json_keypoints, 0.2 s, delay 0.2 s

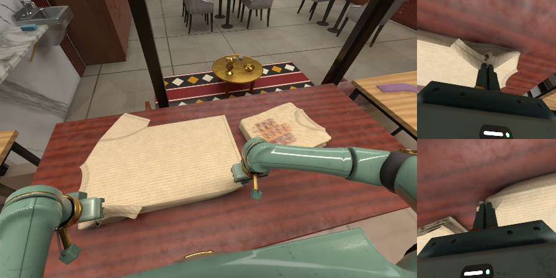R 356 -189 81, 11 0 -99, -4 100 0, 3. L 302 275 155, 26 1 -96, -4 100 0, 3. Base. Head -10 52. Camera 108 -13 675, 61 -11 -79, -17 -98 0
{"right": {"points": [342.2, -189.0, 200.1, 356.1, -200.8, 80.9, 355.2, -177.4, 80.8]}, "left": {"points": [270.5, 273.6, 270.7, 301.8, 286.8, 155.1, 302.6, 264.0, 155.0]}, "base": [0.0, 0.0, 0.000], "head": [-0.174, 0.907]}

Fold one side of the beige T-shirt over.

{"right": {"points": [380.3, -188.9, 206.3, 387.1, -200.1, 86.5, 386.3, -177.4, 86.5]}, "left": {"points": [344.7, 276.2, 280.2, 372.9, 288.7, 163.7, 373.8, 266.3, 163.6]}, "base": [0.1, 0.1, 0.000], "head": [-0.172, 0.908]}
